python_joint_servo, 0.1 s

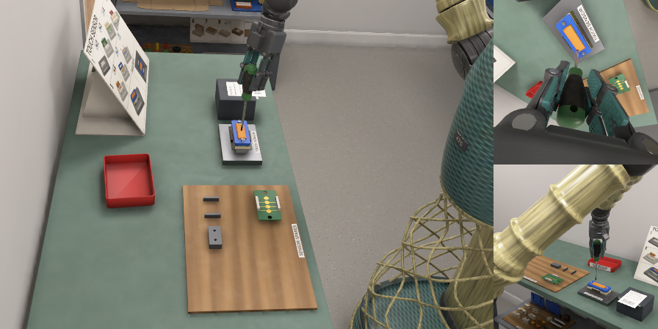R joints 153 41 24 118 -57 -45 8, 686 -252 229, 24 17 -95, -57 82 1, 30. Torso joints 627. Base. Camera 1045 1074 1066, -21 -75 -63, -98 19 10
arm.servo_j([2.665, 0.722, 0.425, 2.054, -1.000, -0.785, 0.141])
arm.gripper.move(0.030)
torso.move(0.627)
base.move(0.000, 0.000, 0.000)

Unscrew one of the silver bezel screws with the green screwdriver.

arm.servo_j([2.733, 0.569, 0.318, 2.086, -1.007, -0.698, 0.576])
arm.gripper.move(0.021)
